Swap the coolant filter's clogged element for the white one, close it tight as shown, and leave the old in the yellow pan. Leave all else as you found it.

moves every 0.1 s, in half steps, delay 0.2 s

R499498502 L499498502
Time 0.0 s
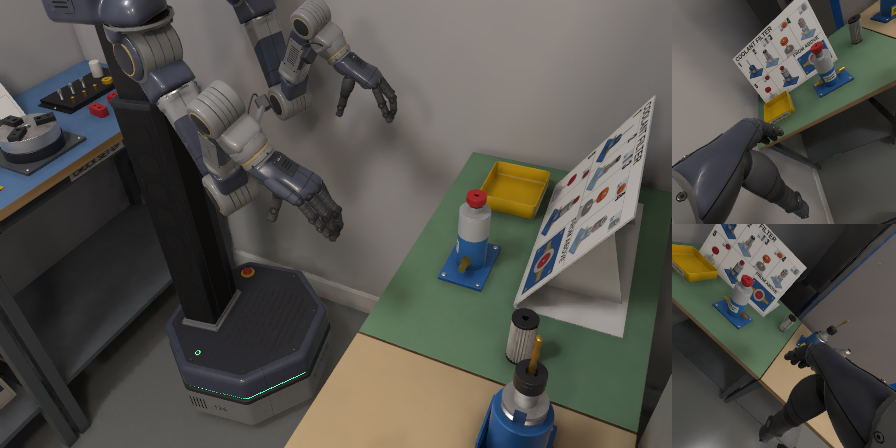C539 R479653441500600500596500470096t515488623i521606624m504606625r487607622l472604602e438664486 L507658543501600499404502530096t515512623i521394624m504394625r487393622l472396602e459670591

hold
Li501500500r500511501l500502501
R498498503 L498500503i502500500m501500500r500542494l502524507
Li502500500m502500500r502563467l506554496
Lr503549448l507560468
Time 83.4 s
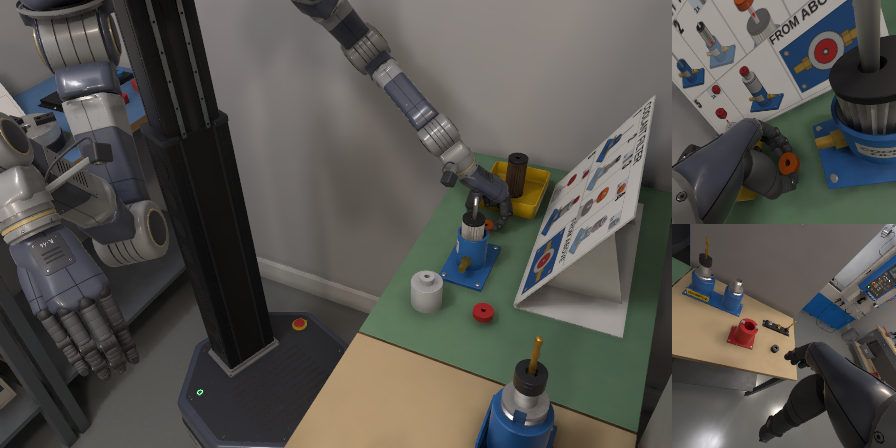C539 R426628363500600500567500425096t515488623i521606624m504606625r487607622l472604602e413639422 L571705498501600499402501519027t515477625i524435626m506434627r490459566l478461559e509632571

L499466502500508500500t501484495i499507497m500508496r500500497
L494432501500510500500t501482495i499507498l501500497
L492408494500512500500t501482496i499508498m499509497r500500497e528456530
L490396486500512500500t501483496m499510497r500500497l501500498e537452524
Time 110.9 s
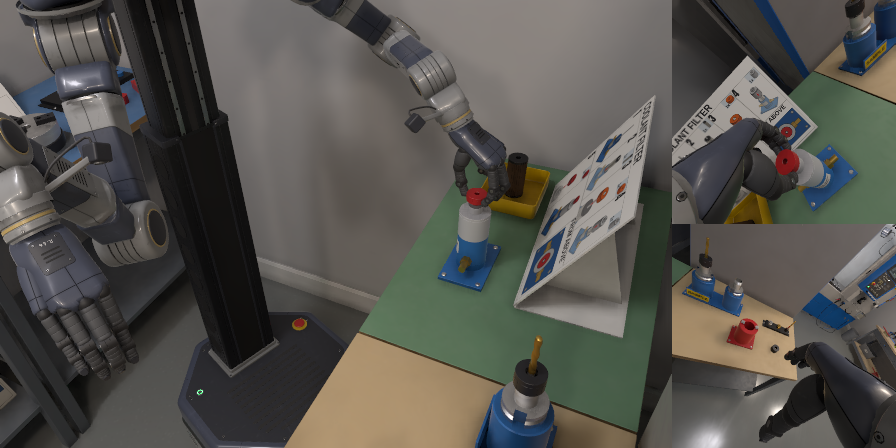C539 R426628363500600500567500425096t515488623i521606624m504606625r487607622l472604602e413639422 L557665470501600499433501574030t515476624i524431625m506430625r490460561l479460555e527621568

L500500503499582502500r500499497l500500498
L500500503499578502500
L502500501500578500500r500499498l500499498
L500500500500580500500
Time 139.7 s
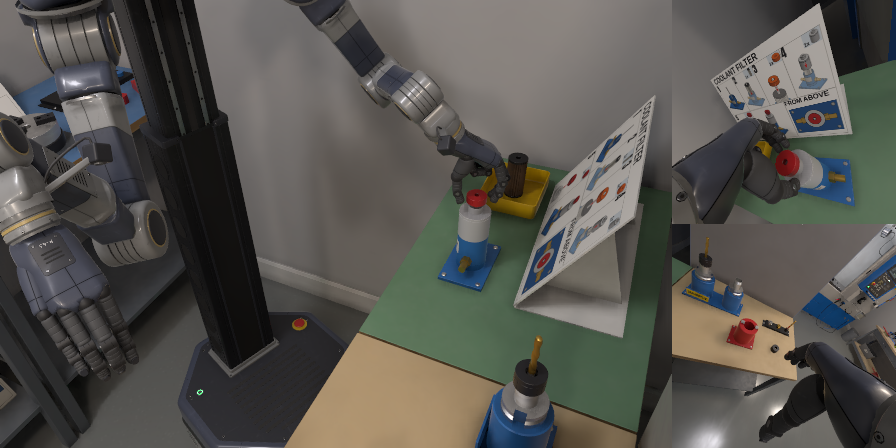C539 R426628363500600500567500425096t515488623i521606624m504606625r487607622l472604602e413639422 L558666470502600499404501472047t515484624i523423625m507422625r490460566l479461560e519639538

L495500504502490501500
L498500503
hold
hold
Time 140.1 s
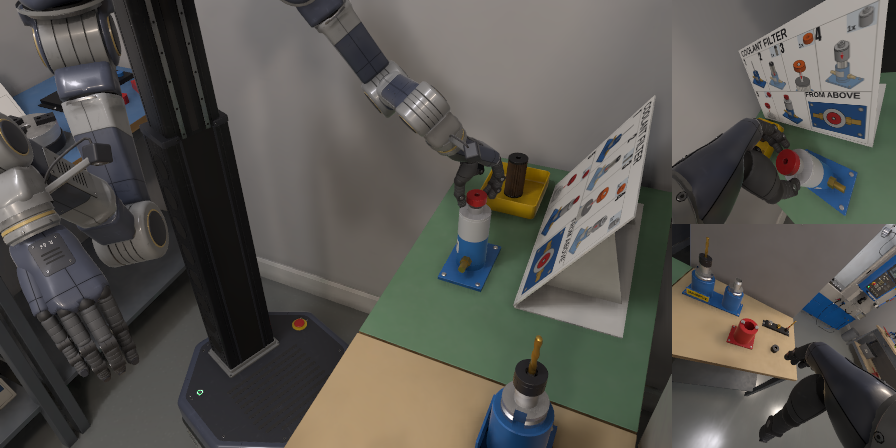C539 R426628363500600500567500425096t515488623i521606624m504606625r487607622l472604602e413639422 L558666471502600500411502455047t515484624i523423625m507422625r490460566l479461560e520639533

L499500502500504500500t500496500i500503500m500504500
L499500502500512500500t500488500i500511500m500512500
L499500502500546500500t500488500i500512500m500512500e497500542
L498502503500580500500t500495500i500505500m500501500
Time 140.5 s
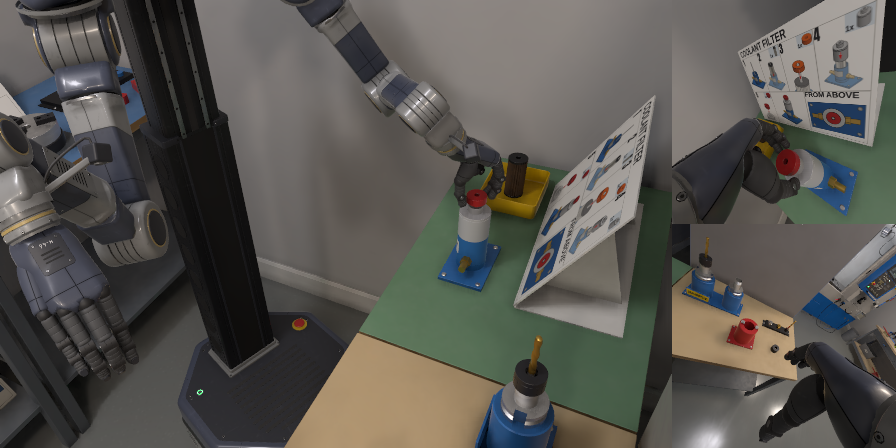C539 R426628363500600500567500425096t515488623i521606624m504606625r487607622l472604602e413639422 L558666471502600500409502458042t515482624i523425625m507425626r490460566l479461560e520639533

L498500503500596500500t501487496i499504498m500505497r500500498l500500499e482494592
L496500502500600500500t502473491i499511497m499512495r500500497l501500497
L499500502499598502500t503465486i498518495m499517493r500500497e503464590
L500500500499598502500i498518495r500500497l501499497
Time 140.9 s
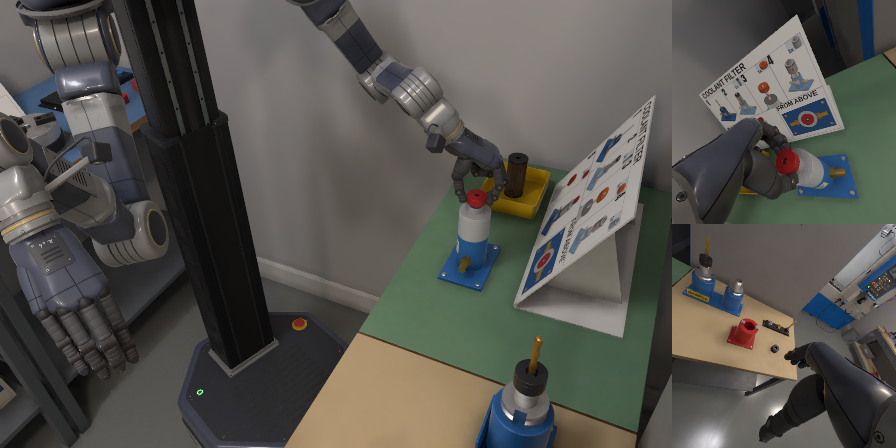C539 R426628363500600500567500425096t515488623i521606624m504606625r487607622l472604602e413639422 L557666471502600499401502517031t516476624i523429625m506430625r490460565l478461559e517639547

L498500499500600500500t503465486i498521494m500519493r500500497
L497500500499598502500i498520494r500500497l500500498
L497500500499592502500r500500497l500500498
L497500500499588502500
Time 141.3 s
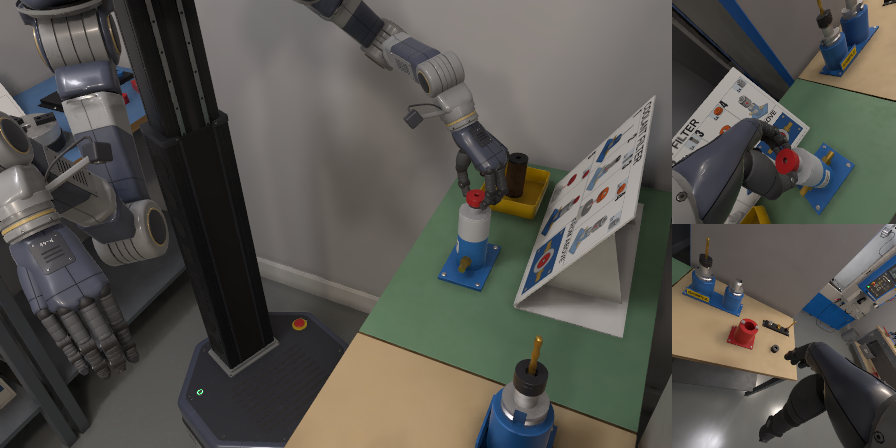C539 R426628363500600500567500425096t515488623i521606624m504606625r487607622l472604602e413639422 L557666471500600499448501585029t515475624i524430625m507431625r490460561l479460555e524624568

L497500500499586502500r500499497l500499498
L497500500499588502500
L496500502500592500500
L494500501500596500500t503464485r500499499l500499498
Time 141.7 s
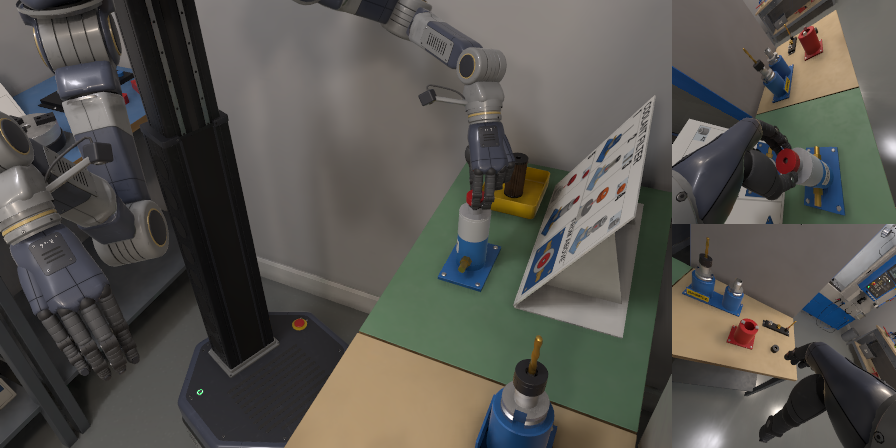C539 R426628363500600500567500425096t515488623i521606624m504606625r487607622l472604602e413639422 L557666471499600499512501599029t516475624i524430625m507432625r490459558l479459553e534613567

L494500501500600500500
L493498503500602500500e549470413
L492498504502586501500t497464485m500516493r499499499
L496498502500486500500
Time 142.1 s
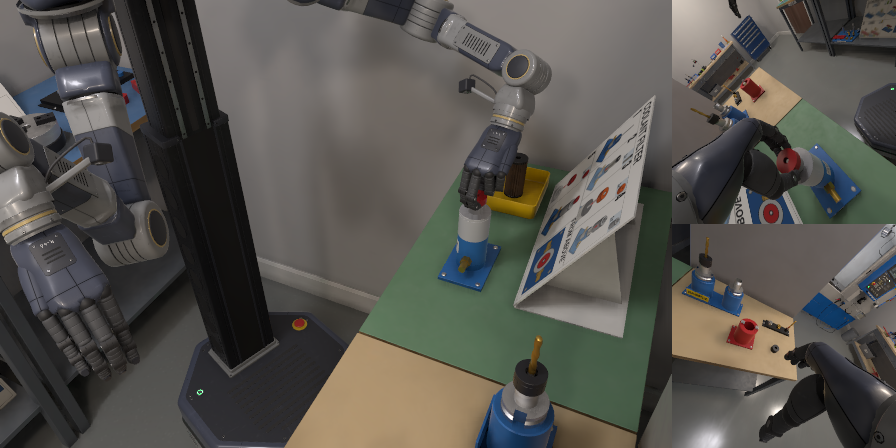C539 R426628363500600500567500425096t515488623i521606624m504606625r487607622l472604602e413639422 L558666470499600499576502565028t522474624i524430625m506434625r490458557l478458551e544608552

Lt491465485m500514494
hold
hold
hold
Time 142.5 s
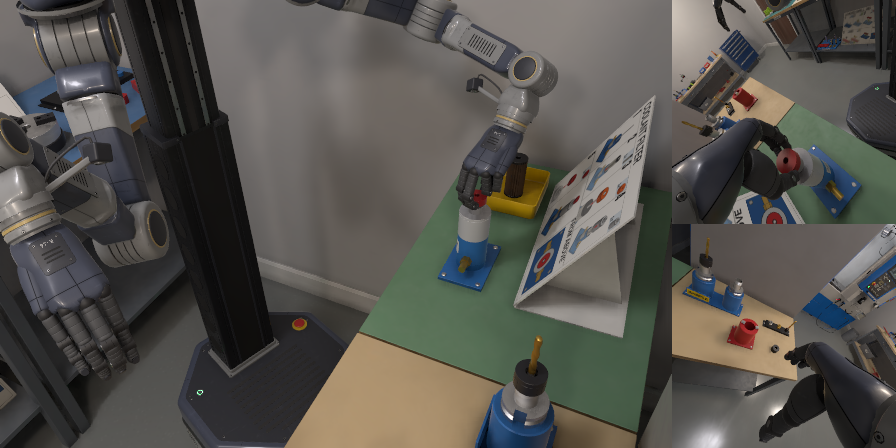C539 R426627364500600500567500425096t515488623i521606624m504606625r487607622l472604602e413639422 L558666471499600498571502570028t518474624i524430625m505432625r490458556l478458551e543609553

L498498499503504500500t498472490i498516496m500514495
Lt498488497i499506498m500505498
L497498500500504500500t500501500i500499500m500499500
L497496500500504500500t499502500i500498500m500498500
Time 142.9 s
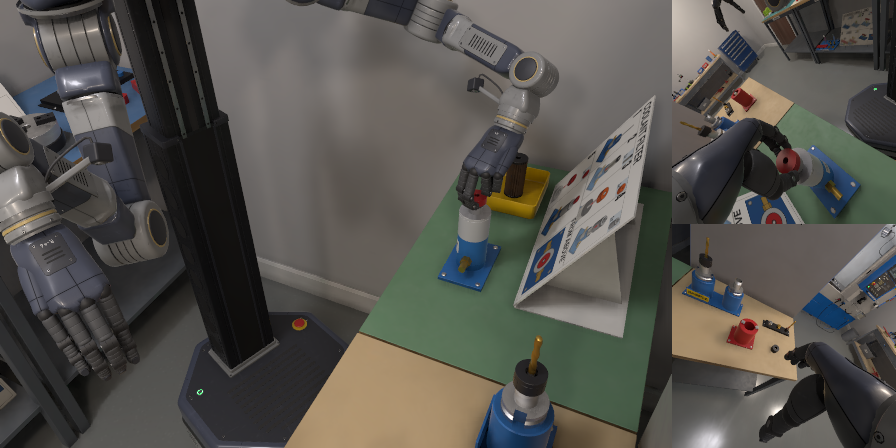C539 R426628363500600500567500425096t515488623i521606624m504606625r487607622l472604602e413639422 L558666471499600500572501569028t519475624i524430625m505432625r490458556l478458551e543609553

L497482500t499502500i500497500m500497500
L494464501500500500500t499503500i500496500m500496500e508480506
L486446510500486500500t498511500i500490500m501489500r500502503l500501501
L479436519500474500500t498518500i500483500m501482500r500502506l501502505
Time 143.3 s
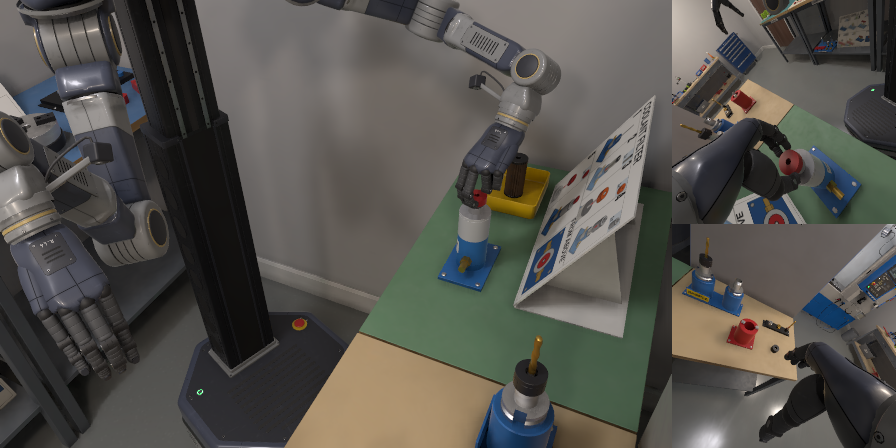C539 R426628363500600500567500425096t515488623i521606624m504606625r487607622l472604602e413639422 L557662470499600499573501568036t518479624i524426625m505429625r490458556l478458551e544607553

L463434532500468500500t498519500i500482500m501481500r500502506l500502504
L446436542500468500500t498512500i500490500r500500503l501502504e467486575
L433446553500468500500r500500502l501501504e455486581
L430458558500468500500r500500502l501500504e445494578
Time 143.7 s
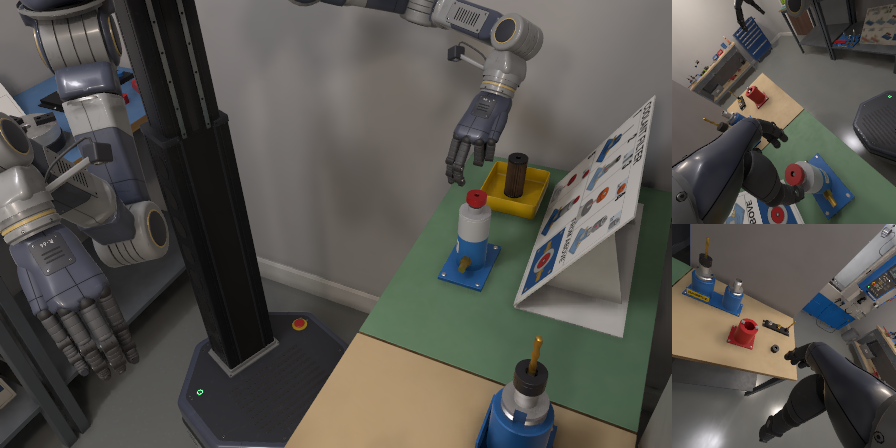C539 R426628363500600500567500425096t515488623i521606624m504606625r487607622l472604602e413639422 L549648477499600499556501583076t516499625i524407626m506408625r490460562l478461555e539604567

L439472548500468500500r500500502e444500568
L454482534499470502500r500500502e453500550
L475492519500482503500r500500502
L491498506
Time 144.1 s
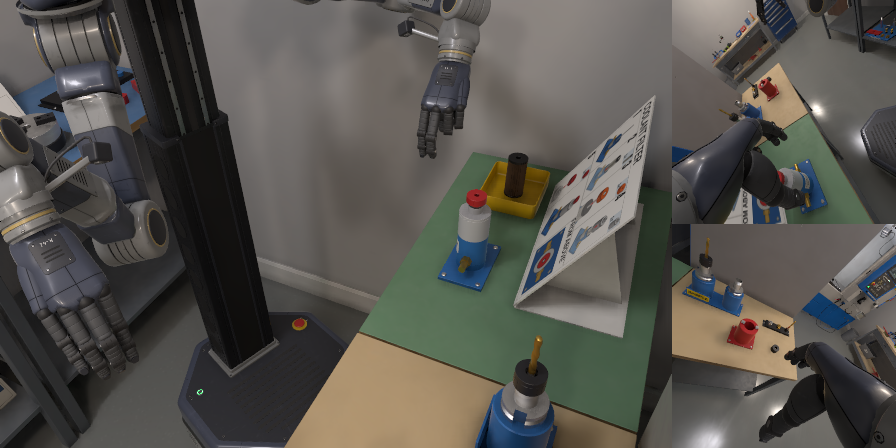C539 R426628363500600500567500425096t515488623i521606624m504606625r487607622l472604602e413639422 L536641487500600499534501594078t515500625i524407626m506407625r490460565l479461559e526603583

hold
hold
hold
hold
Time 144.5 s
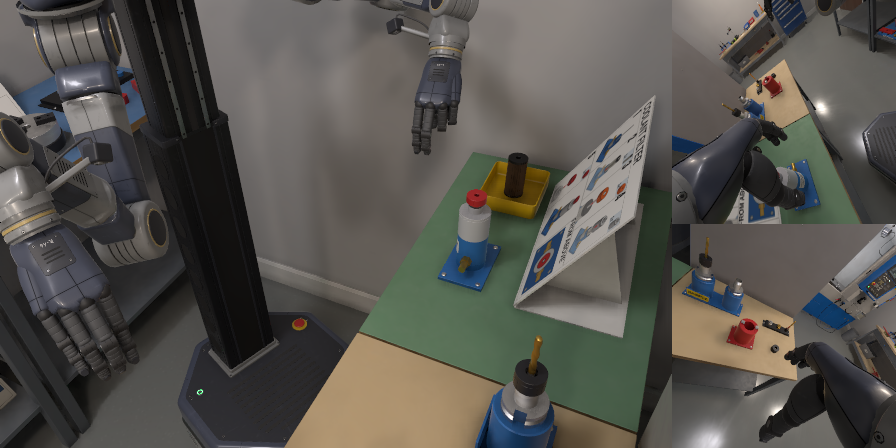C539 R426628363500600500567500425096t515488623i521606624m504606625r487607622l472604602e413639422 L536641487499600499532501595078t515500625i524407626m506407625r490460566l479461559e525603583

hold
hold
hold
hold
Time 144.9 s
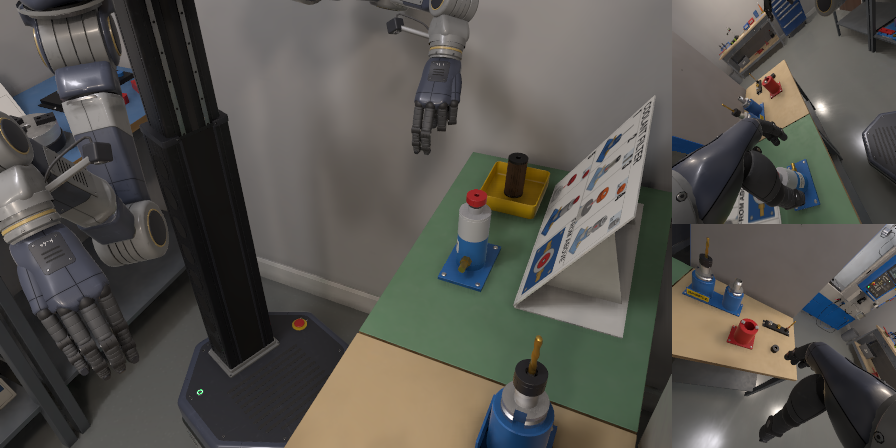C539 R426628363500600500567500425096t515488623i521606624m504606625r487607622l472604602e413639422 L535641488499600499532501595078t515500625i524407626m506407625r490460566l479461559e525603584

hold
hold
hold
hold
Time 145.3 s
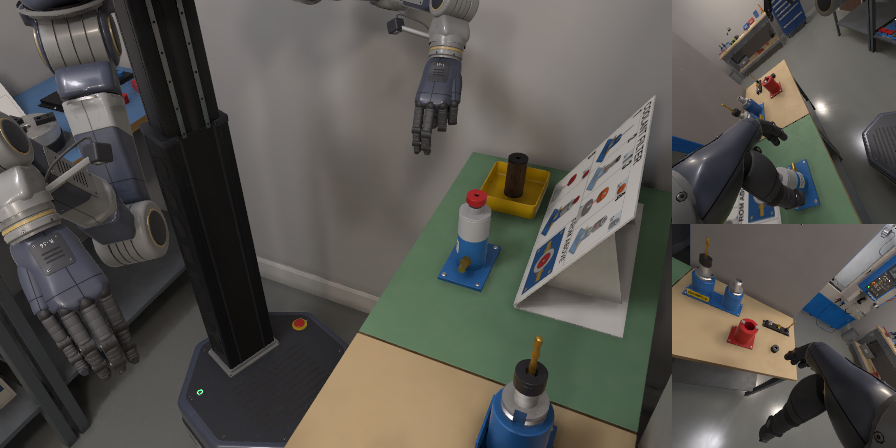C539 R426628363500600500567500425096t515488623i521606624m504606625r487607622l472604602e413639422 L535641487499600499532501595078t515500625i524407626m506407625r490460566l479461559e525603583

hold
hold
hold
hold
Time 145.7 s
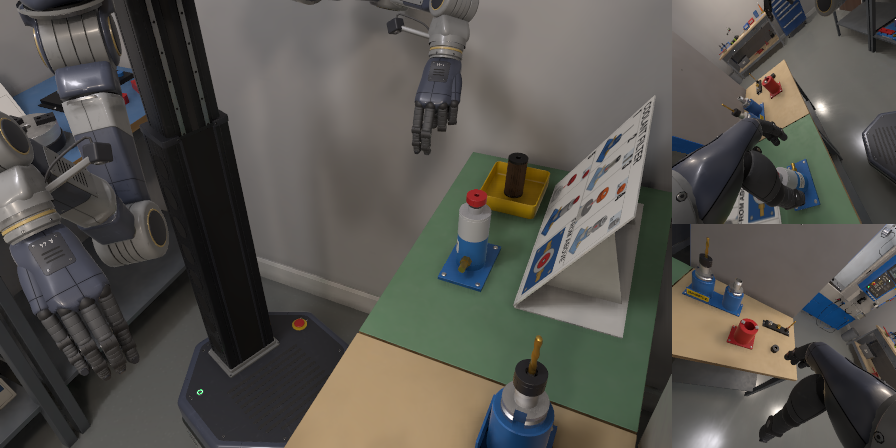C539 R426628363500600500567500425096t515488623i521606624m504606625r487607622l472604602e413639422 L535641487499600499532501595078t515500625i524407626m506407625r490460566l479461559e525603583

done
